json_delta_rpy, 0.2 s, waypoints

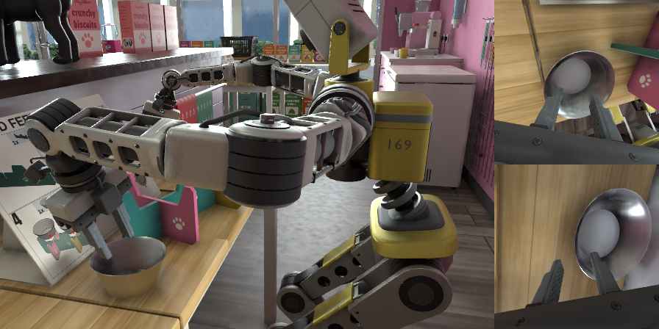R 654 -228 77, 34 16 -93, 84 39 38, 40. L 378 413 95, -9 -30 -95, -28 -91 31, 40. Base. Camera 17 911 408, 26 -92 -31, -96 -26 -2

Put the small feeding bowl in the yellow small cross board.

{"right": {"position": {"x": 6.2, "y": 3.2, "z": -15.7}, "rotation": {"roll": 0.0, "pitch": -0.1, "yaw": 0.0}}, "left": {"position": {"x": 8.7, "y": 19.9, "z": -1.5}, "rotation": {"roll": 0.1, "pitch": 0.0, "yaw": 0.0}}}
